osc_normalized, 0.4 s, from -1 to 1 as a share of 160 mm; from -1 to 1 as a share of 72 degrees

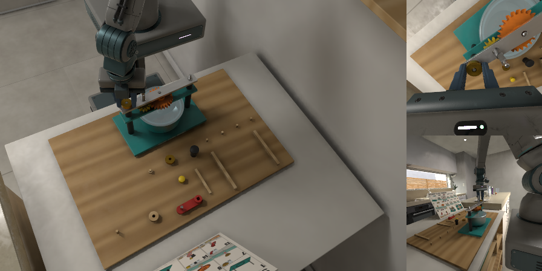R 407 -186 192, 0 0 -100, 45 90 0, 29. Base. Camera 927 -333 954, -38 33 -87, 50 86 11

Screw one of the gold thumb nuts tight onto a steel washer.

[-0.001, -0.002, -0.001, 0.002, 0.000, -0.184, 0.58, 0.000, 0.000, 0.000]
